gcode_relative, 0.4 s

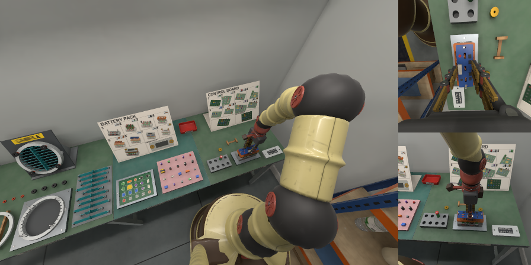R 463 -158 111, -2 -1 -100, 96 27 -2, 38. Base. Camera 48 186 941, 55 -3 -83, -5 -100 0

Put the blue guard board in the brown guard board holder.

G91 G1 X-1.0 Y-0.3 Z5.8 A0.0 B0.0 C0.0 S33.1
